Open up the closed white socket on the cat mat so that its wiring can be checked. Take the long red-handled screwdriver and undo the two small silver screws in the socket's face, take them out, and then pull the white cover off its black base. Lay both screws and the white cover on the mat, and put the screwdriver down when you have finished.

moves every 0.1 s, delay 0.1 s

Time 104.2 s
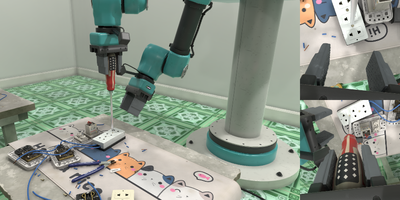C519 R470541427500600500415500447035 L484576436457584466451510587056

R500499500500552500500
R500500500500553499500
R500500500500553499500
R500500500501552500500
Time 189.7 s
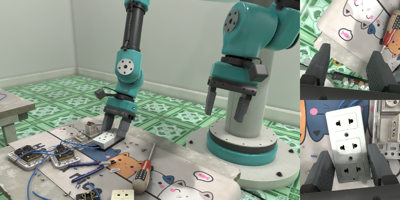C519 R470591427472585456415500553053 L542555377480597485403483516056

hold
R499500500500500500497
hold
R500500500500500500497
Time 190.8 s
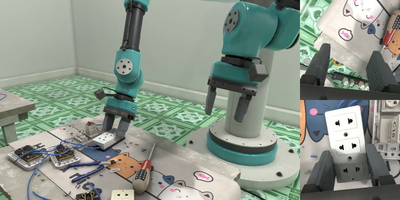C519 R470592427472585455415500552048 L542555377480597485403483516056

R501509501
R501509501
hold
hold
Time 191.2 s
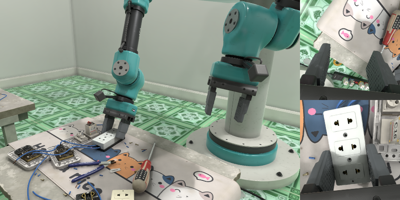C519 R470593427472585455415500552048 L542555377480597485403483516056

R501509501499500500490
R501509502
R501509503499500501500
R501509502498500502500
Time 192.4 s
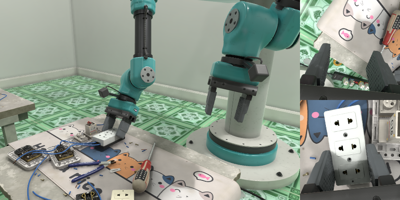C519 R470592427466576445415500553048 L542555377480597485403483516056

R502507501496500502500 L500500500
R502504500500500500500
R501501500503500498500
R500497500504500497500
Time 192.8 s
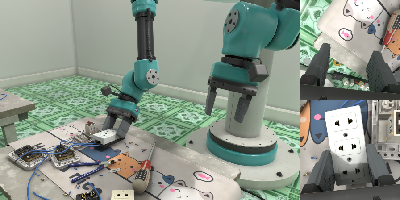C519 R470591427465574443415500553048 L542555377480597485403483516056

R499493499505500497500
R500490499506500497500
R500493499
hold
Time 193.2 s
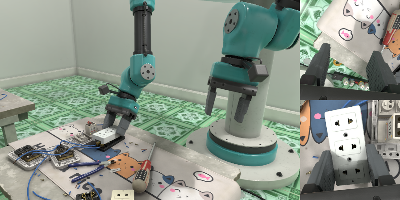C519 R470588427468580449415499553047 L542555377480597485403483516056

R500500500500500499500
hold
hold
R500491501
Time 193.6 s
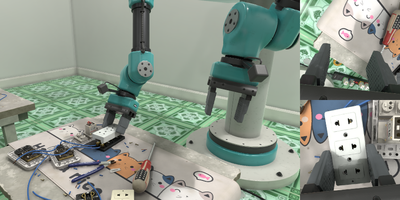C519 R470588427468580449415500553047 L542555377480597485403483516056

R500482501
R495476502
R491475506
R482478512501500499500
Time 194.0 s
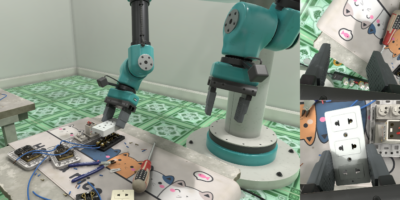C519 R469580428468580449415500553047 L542555377480597485403483516056

R475485517
R470492521501499499500
R467496523502499499500
R466501523
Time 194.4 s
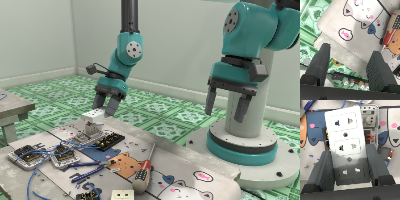C519 R458575436470581450415500552047 L542555377480597485403483516056

R466505523
R469509522501501499500
R471513520
R475518517501500500500
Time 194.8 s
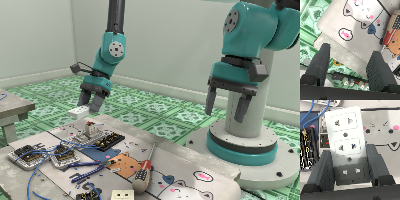C519 R443577445471582452415500552047 L542555377480597485403483516056

R480523514
R489525508
R496525503
R500522501
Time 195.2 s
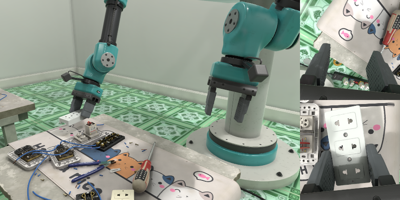C519 R436587450471583452415500552047 L542555377480597485403483516056

R500517500
R500512500500500500500
R500508500
hold
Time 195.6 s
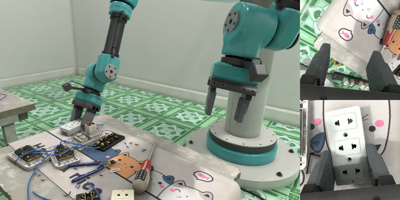C519 R436594450471583452415500552047 L542555377480597485403483516056

hold
hold
hold
R501501500500500500514
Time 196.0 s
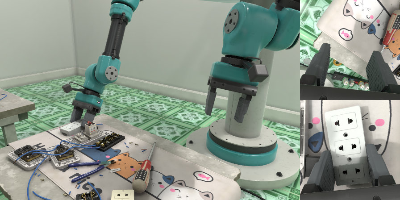C519 R436594450471583452415500552047 L542555377480597485403483516056

R501501500500500500506
hold
hold
hold
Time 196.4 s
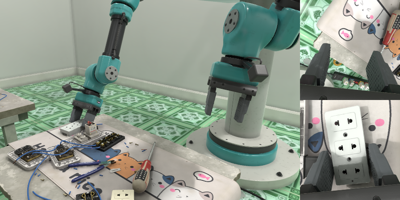C519 R436594450471583452415500552053 L542555377480597485403483516056

R500497500
R500492500
R499484500
R500479501500500500504
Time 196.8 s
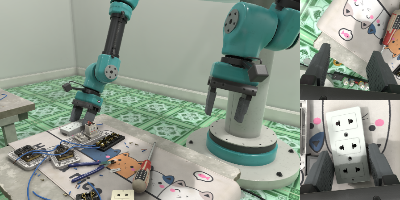C519 R436592450471583452415500552053 L542555377480597485403483516056

R501469506
R505462513500500500504
R506459517
R507458518500500499504
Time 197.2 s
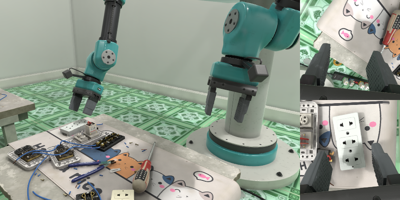C519 R438576455470583452415499553062 L542555377480597485403483516056

R507458518
R507459517
R505472512
hold
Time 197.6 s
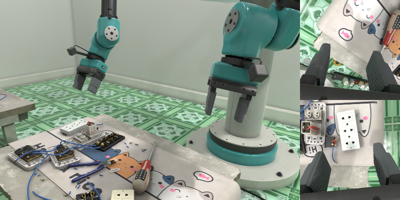C519 R441560462471583452415500553066 L542555377480597485403483516056

R500500501
R499500500
hold
hold
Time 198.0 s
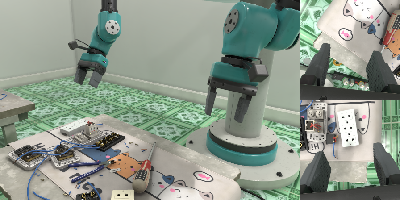C519 R441560462471583452415500552066 L542555377480597485403483516056

hold
hold
hold
hold
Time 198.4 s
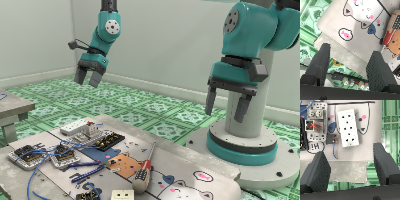C519 R441560462471583452415500552066 L542555377480597485403483516056

hold
hold
hold
hold
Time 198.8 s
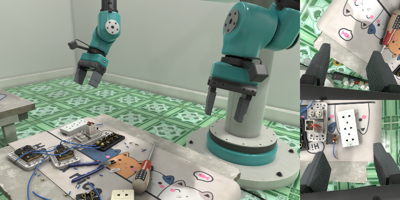C519 R441560462471583452415500552066 L542555377480597485403483516056

done
